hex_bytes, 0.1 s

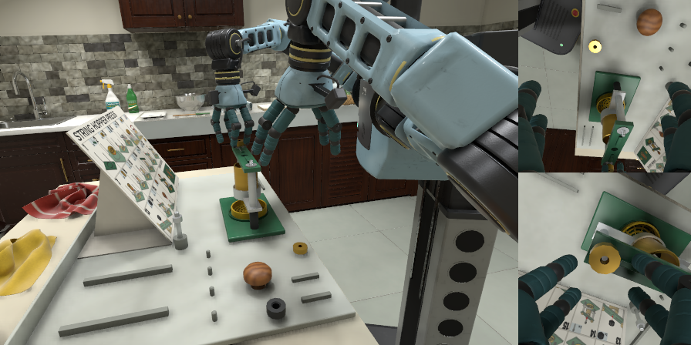R -74 174 749, 1 100 0, 60 -1 -80, 48, tips 18 -32 131, 19 32 131, -19 32 131, -19 -32 131. L 58 135 493, -10 97 23, -93 -1 -36, 112, tips 18 66 131, 19 -66 131, -19 -67 131, -19 66 131. Base. Camera 377, -1 34 94, 100 4 0

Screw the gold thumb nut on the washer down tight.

8028217F28087DE61D90F800800800800800800800800800800800800800800800800800800000800800800800800800800800800800800800800800800
